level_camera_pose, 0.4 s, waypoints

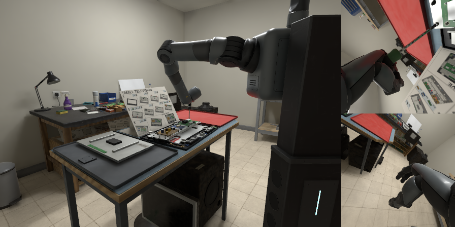R 984 186 1140, 0 100 0, -53 0 84, 63, tips 16 7 123, 27 86 125, 6 86 125, -16 86 121. L 85 194 1333, -69 15 71, -72 -19 -66, 0, tips 23 -35 95, 24 -40 69, 6 -38 65, -13 -37 59. Base. Camera 370, 0 22 98, 100 1 0
R746546535500600500447500584063t500500500i500500500m500500500r500500500 L521549583431515571428481434000t500500500i500500500m500500500r500500500 B500500500

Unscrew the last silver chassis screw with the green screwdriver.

R746547535500600500447500585062t500501500i500499500m500501500 L516549577406515532465481408000t500499499i500499497m500498495r500499499
